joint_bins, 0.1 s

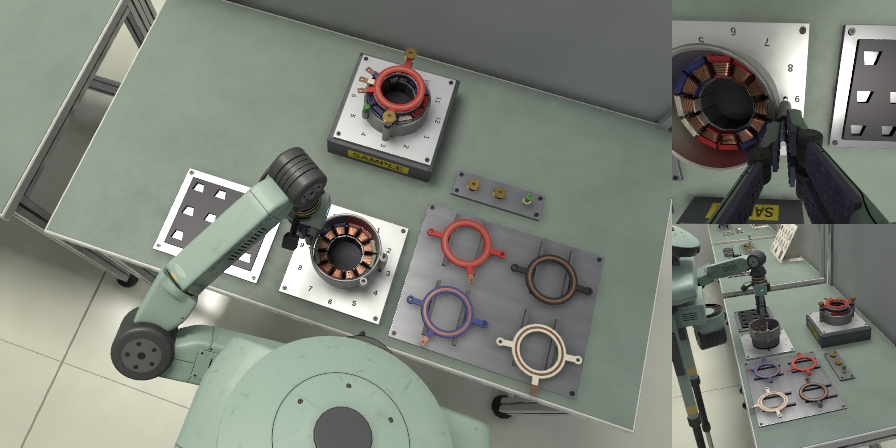R joints -105 104 56 128 56 106 146, 471 179 135, 0 -2 -100, -2 100 -2, 5. Torso joints 586. Base. Camera 165 13 1193, 30 11 -95, 33 -95 0

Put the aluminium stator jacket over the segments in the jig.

126 128 132 131 130 124 129 0 128 128 128 128
